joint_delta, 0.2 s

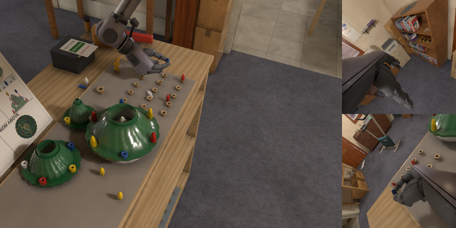R joints -37 43 77 86 -87 -51, -59 -427 947, -87 28 -40, 46 75 -48, 1, tips 14 35 124, 21 57 126, 5 44 69, -12 41 60, -27 39 55. L joints -5 128 127 86 -36 55, 488 386 1466, 0 0 -100, -100 0 0, 96, tips 15 12 123, 26 -105 124, 5 -106 125, -16 -106 122, -40 -102 103. Torso joints 802. Base. Camera 702 97 1614, -60 -38 -71, -59 81 7

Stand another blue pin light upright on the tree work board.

R508486487491502327499t501505499i500495499m500500500r500500500l500500500 B500500500
